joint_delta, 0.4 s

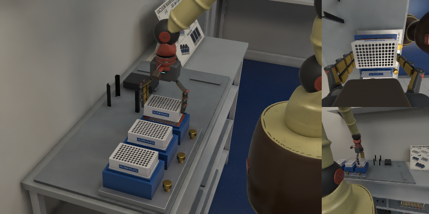R joints 6 3 34 102 -1 40 98, 511 -52 1001, 0 -1 -100, -97 24 0, 123. Torso joints 262. Base. Camera 443 1133 1752, 5 -84 -53, -100 -8 3

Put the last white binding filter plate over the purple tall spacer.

R499503504501500492508494 B500500500
